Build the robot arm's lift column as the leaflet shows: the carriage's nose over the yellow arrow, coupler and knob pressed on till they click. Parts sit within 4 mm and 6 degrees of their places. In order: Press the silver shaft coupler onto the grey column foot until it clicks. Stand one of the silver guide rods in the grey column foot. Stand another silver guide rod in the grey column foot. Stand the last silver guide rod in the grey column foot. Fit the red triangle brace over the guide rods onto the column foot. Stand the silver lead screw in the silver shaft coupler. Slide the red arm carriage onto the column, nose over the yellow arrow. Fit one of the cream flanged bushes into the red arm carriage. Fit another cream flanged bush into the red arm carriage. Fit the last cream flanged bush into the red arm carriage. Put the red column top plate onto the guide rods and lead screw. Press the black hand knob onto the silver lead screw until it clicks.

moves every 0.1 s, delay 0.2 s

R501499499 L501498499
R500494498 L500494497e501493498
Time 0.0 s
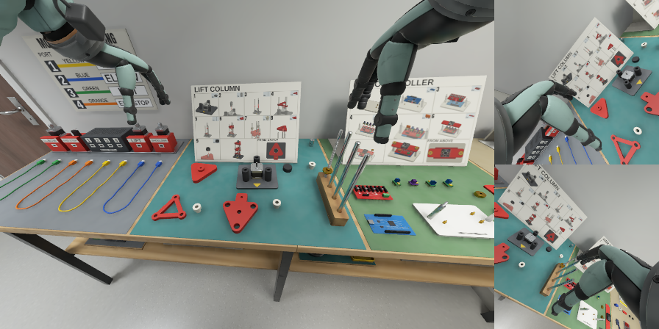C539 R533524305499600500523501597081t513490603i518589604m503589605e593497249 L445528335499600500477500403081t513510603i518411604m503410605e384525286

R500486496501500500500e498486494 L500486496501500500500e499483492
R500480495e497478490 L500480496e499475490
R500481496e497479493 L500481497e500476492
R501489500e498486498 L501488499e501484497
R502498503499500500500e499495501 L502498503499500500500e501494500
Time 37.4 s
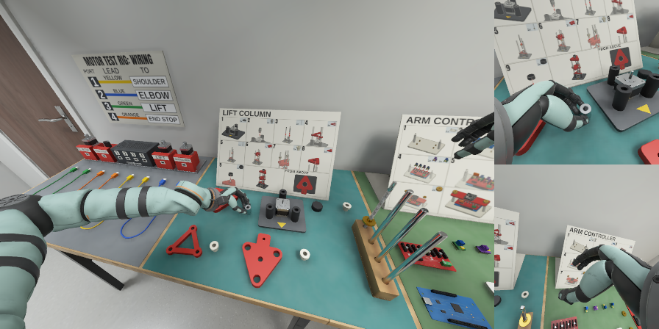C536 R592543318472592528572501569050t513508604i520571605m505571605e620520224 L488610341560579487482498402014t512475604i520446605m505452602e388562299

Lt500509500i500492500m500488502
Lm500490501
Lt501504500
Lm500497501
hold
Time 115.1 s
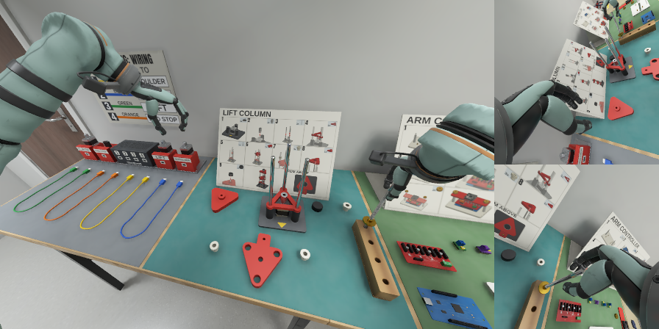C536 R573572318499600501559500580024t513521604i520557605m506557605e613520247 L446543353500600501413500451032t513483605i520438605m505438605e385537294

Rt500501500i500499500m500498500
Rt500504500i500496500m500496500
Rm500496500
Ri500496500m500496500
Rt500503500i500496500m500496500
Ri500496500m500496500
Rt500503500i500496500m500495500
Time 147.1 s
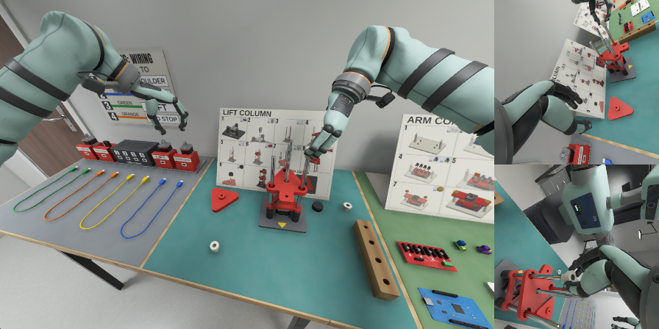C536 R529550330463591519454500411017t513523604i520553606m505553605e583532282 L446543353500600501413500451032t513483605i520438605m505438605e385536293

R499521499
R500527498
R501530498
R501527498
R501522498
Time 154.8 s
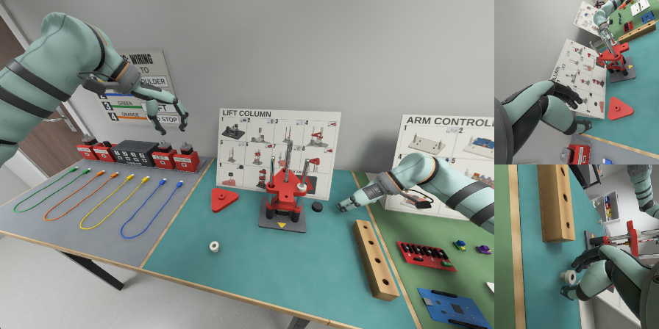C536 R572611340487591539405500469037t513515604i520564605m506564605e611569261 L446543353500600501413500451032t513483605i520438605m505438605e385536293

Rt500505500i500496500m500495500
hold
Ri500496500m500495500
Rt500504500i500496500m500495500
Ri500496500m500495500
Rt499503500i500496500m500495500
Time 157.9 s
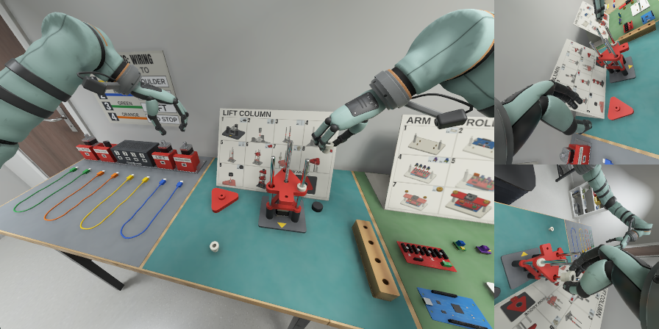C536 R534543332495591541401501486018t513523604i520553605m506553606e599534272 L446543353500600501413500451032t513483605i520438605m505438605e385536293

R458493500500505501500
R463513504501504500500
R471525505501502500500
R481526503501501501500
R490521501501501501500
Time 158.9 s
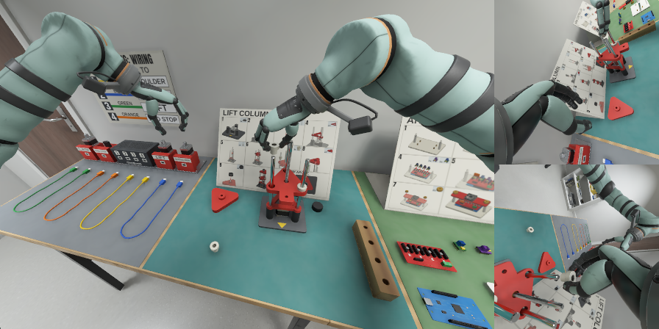C536 R508548334498591542400500495018t513523604i520553605m506553606e587536281 L446543353500600501413500451032t513483605i520438605m505438605e385536293

hold
hold
R502499498
hold
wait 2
R500502499
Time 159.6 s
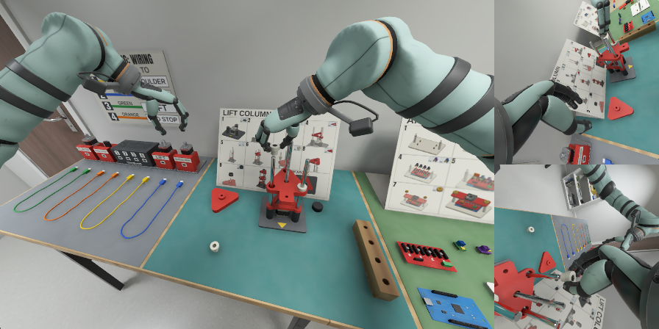C536 R508548334498591542400500495018t513523604i520553605m506553606e587536281 L446543353500600501413500451032t513483605i520438605m505438605e385536293

R499506499
R500509498t499508498m499494497
R501512498
R501517497
R501522497
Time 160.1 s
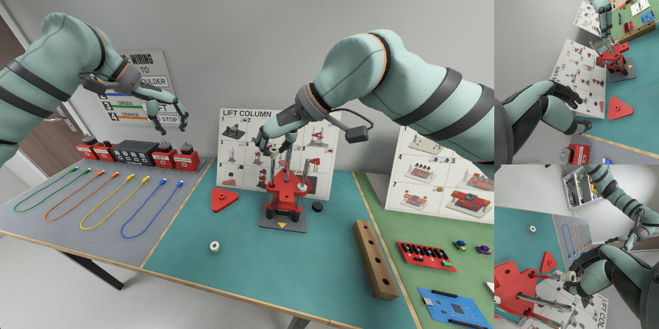C536 R508552334498591542400500495018t513522604i520553605m505553605e588539281 L446544353500600501413500451032t513483605i520438605m505438605e385536293

R501527498
R501529498
R501526498
R501521498
R500514498
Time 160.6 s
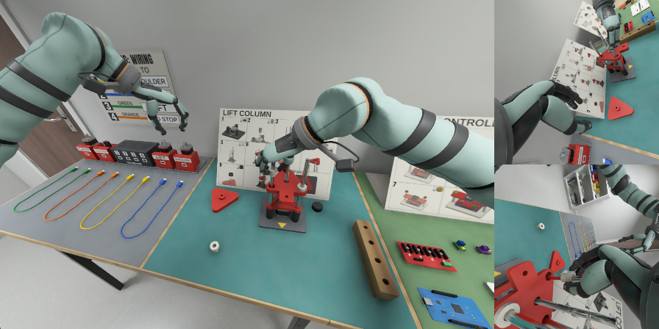C536 R508567333498591542400500495018t512522604i520553605m505553605e591548280 L446544353500600501413500451032t513483605i520438605m505438605e385536293

R500508498
hold
hold
R501499499
hold
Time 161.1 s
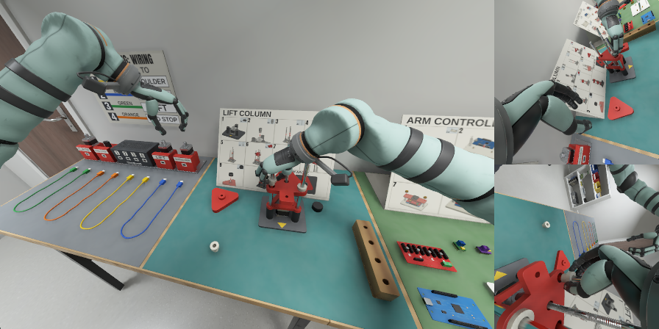C536 R508572333498591542400500495017t512523604i520553605m505553605e591551280 L446543353500600501413500451032t513483605i520438605m505438605e385536293

hold
hold
R501500498
R501502498
R501503499
R500504499
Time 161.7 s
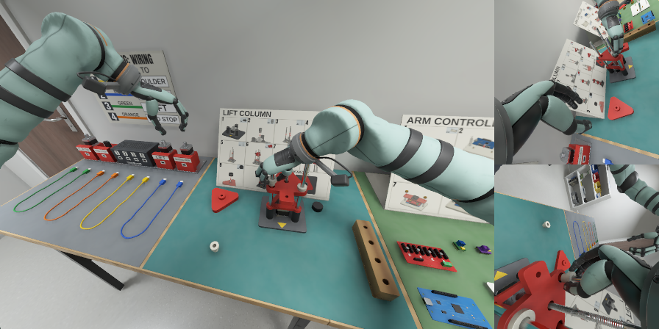C536 R508573333498591542400500495018t512522604i520553605m505553605e591552280 L446543353500600501413500451032t513483605i520438605m505438605e385536293

R500504498
hold
hold
hold
Rt501504499i500499500m500497499
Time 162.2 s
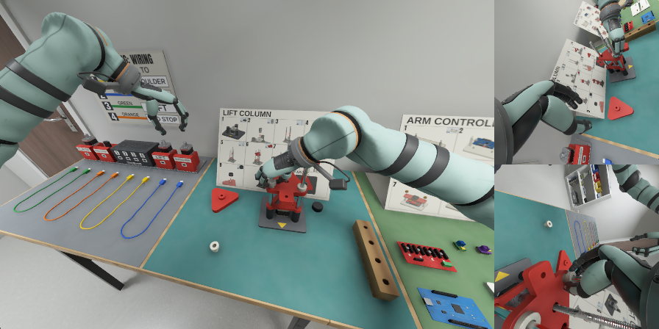C536 R508575333498591542400500495018t512522604i520553605m505553605e591553280 L446543353500600501413500451032t513483605i520438605m505438605e385536293

Rt500501500i500499500m500499500
Rt500499500i500501500m500501500
Rt500499500i500502500m500502500
Rt500498500i500503500m500502500
R501499499t500497500i500503500m500503500
Rt500494500i500507500m500508500
Rt501495500i500507500
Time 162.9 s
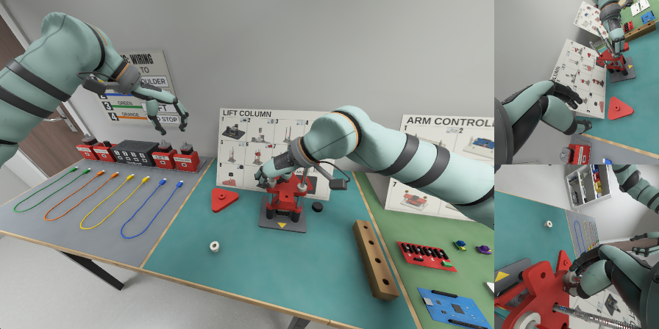C536 R508575333498591542400500495023t512520604i520555605m505556605e591553280 L446543353500600501413500451032t513483605i520438605m505438605e385536293

Rt501497500
Ri500503500
hold
hold
hold
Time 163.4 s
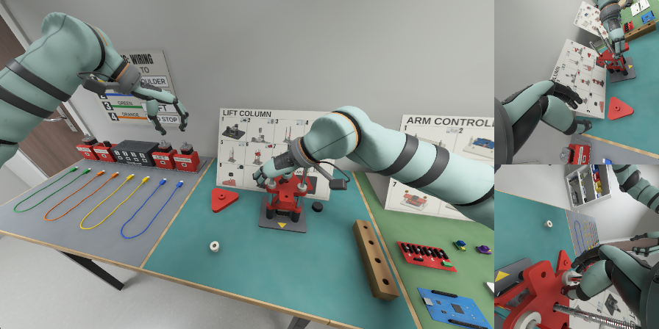C536 R508575333498591542400500495036t513515604i520563605m505563605e591553280 L446543353500600501413500451032t513483605i520438605m505438605e385536293

R501492491 L504506493499501499500t500502500i500498500m500498500
R503484482 L508515486497502499500
R511478475 L511524479495504498500i500499500
R523475472 L515531475494505497500
R536477477 L517536472493506497500
R547482484499500500500 L518539471492507497500
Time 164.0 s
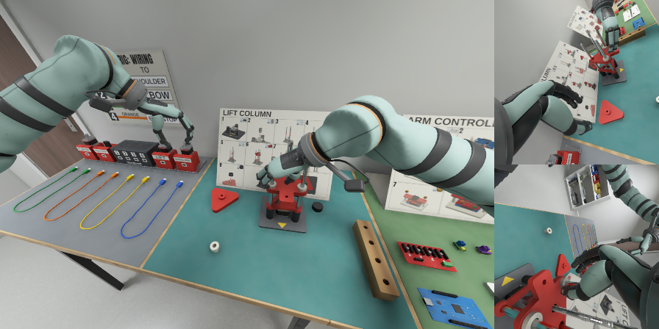C536 R513567324498591542400500495036t513515604i520563605m505563605e598549275 L450555345503600494411500455036t513485605i520436605m505436605e381539290

R552484486 L519540471492506497500
R552484486 L518540471492506497500
R551483486 L517539470492506496500
R551483486 L517539470492506496500
R551484486 L515538472492506497500
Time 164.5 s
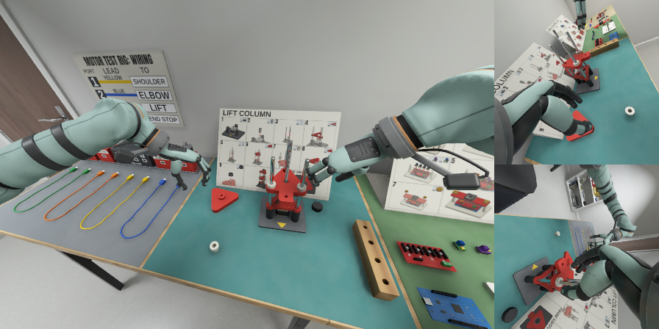C536 R540558316498591542400500495036t513515604i520563605m505563605e615545257 L460577329507598479406500466036t512485605i520437605m505436605e377547287

R551484487 L513535474493506497500
R551484487 L511530479495504498500
R551484486 L507524485497502499500
R549485486 L503516490
R546485488 L501510494
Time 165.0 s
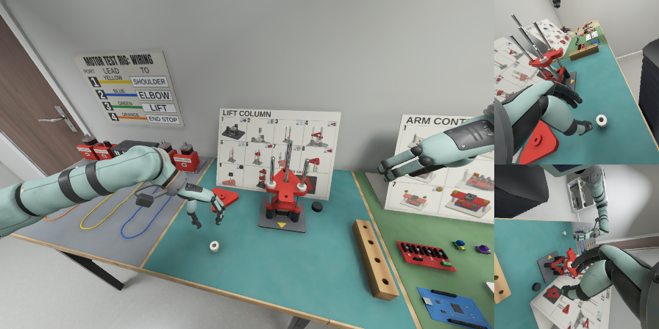C536 R568550309498591542400500495036t513515604i520563605m505563605e623541237 L467596317509594468403500474036t512485605i520437605m505436605e377557288

R538487490 L501504497
R530491492 L500500499
R521494495
R512495497
R505496498
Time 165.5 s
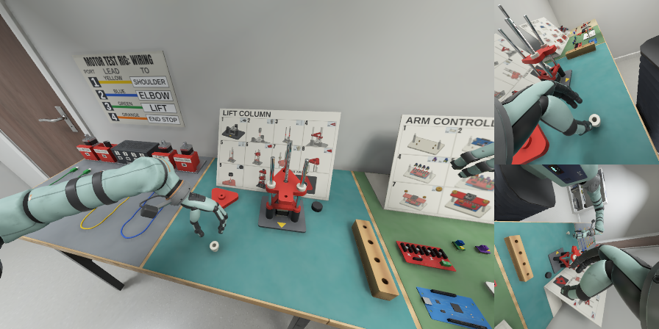C536 R587544304498591542400500495036t513515604i520563605m505563605e625537227 L467599315509594468403500474036t512485605i520437605m505436605e377559288

hold
hold
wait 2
R499499499 L499499500
R498499499
L499499499
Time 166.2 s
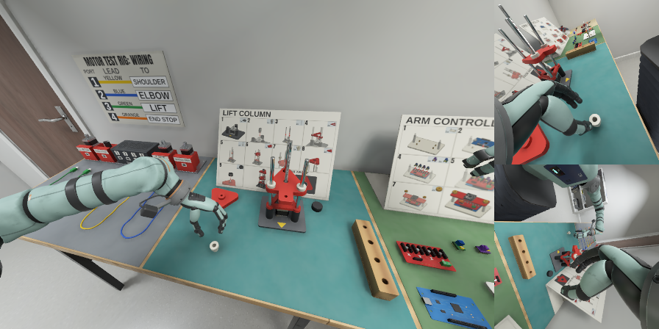C536 R588544304498591541400500495036t513515604i520563605m505563605e625537227 L467599316509594468403500474036t512485605i520437605m505436605e377558288

hold
hold
L500507496
L501516494
L501520493
L501520492500501500500
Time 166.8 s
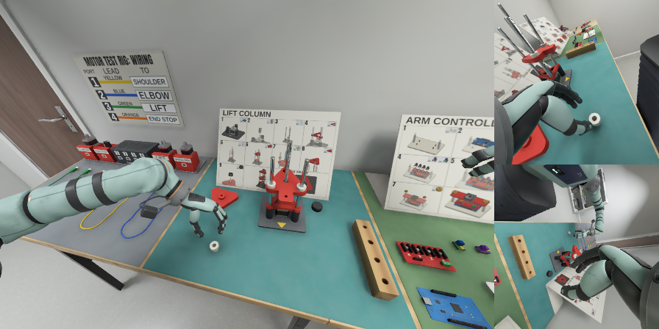C536 R588544304498591541400500495036t513515604i520563605m505563605e625537227 L467602315509594468403500474036t512485605i520437605m505436605e377560287

L501515493
L500509495
L500504497
hold
hold
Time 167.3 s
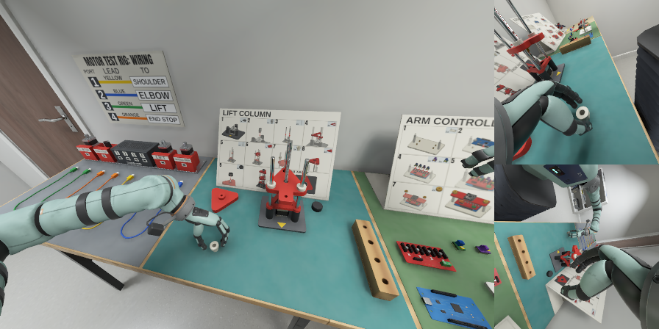C536 R588544304498591541400500495036t513515604i520563605m505563605e625537227 L468611312508594468403500475036t512485605i520437605m505436605e377564287

Lt500496500i500503500m500503500
Lt500494500i500505500m500505500
Li500505500m500505500
Lt500495500i500505500m500505500
Lt500495500i500505500m500505500
Lt500495500i500505500m500505500
